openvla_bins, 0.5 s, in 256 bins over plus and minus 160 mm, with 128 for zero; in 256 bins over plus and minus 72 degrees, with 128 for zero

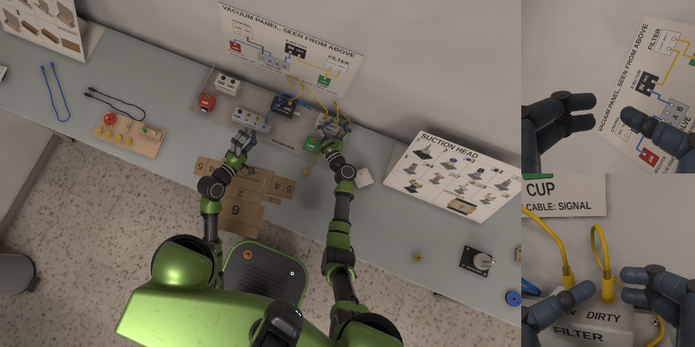R 306 -217 1441, 22 -94 28, 97 19 -11, 23, tips 0 -20 130, 12 20 130, -12 19 130. L -29 -142 1177, 47 -82 -33, 44 -11 89, 23, tips 0 20 130, 12 -20 131, -12 -19 131. Base. Camera 1438, 0 -23 -97

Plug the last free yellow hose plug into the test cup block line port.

114 181 86 128 128 128 46 128 128 128 128 128 128 128 128 128 128 128 128 128 128 128 46 128 128 128 128 128 128 128 128 128 128 128 128
